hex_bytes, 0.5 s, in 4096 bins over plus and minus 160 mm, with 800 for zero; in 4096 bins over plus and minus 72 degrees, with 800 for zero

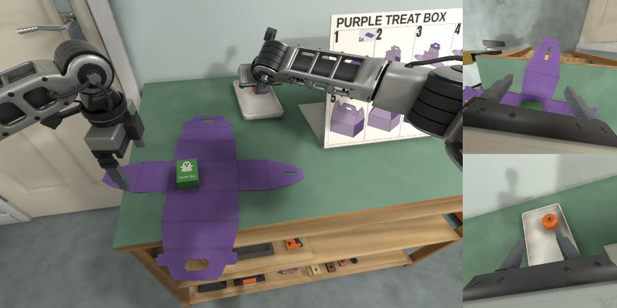R 68 351 593, -8 68 73, 99 0 10, 61. L -209 363 305, 0 100 0, -2 0 100, 104. Base. Head -10 48. Camera 424, 0 74 67, 100 0 0

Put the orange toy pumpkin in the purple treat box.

8DA9019157F68228057107C38138217FA8017F80E9800800800800800
